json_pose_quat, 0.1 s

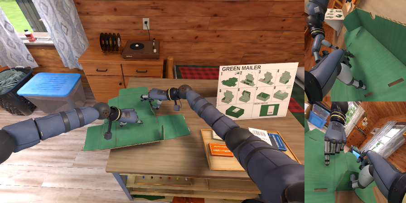R 642 -107 62, 20 43 -88, 36 80 48, 29, tips 18 17 107, 16 78 108, 6 43 75, -10 41 66, -21 39 59. L 570 -2 14, 33 -3 -94, 6 100 -1, 70, tips 17 12 122, 15 -102 124, 7 -43 74, -10 -40 66, -22 -39 59. Base. Head -12 46. Camera 122 -17 633, 68 -15 -72, -22 -98 0
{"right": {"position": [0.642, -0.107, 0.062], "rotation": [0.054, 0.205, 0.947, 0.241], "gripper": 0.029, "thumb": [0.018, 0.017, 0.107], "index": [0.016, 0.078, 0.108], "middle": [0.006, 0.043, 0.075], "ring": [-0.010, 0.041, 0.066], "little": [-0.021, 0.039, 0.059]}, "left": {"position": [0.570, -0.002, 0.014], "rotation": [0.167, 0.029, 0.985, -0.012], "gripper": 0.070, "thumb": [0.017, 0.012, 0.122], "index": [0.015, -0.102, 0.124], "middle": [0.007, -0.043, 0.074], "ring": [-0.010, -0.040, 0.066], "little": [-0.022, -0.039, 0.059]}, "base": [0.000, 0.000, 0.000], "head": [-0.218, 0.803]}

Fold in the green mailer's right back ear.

{"right": {"position": [0.649, -0.085, 0.041], "rotation": [0.042, 0.212, 0.960, 0.177], "gripper": 0.030, "thumb": [0.016, 0.016, 0.107], "middle": [0.006, 0.044, 0.075], "ring": [-0.010, 0.041, 0.065], "little": [-0.021, 0.040, 0.059]}, "left": {"position": [0.572, 0.004, -0.007], "rotation": [0.159, 0.021, 0.987, 0.009], "gripper": 0.055, "thumb": [0.028, 0.009, 0.123], "index": [0.017, -0.091, 0.127], "ring": [-0.010, -0.040, 0.065], "little": [-0.021, -0.039, 0.060]}}
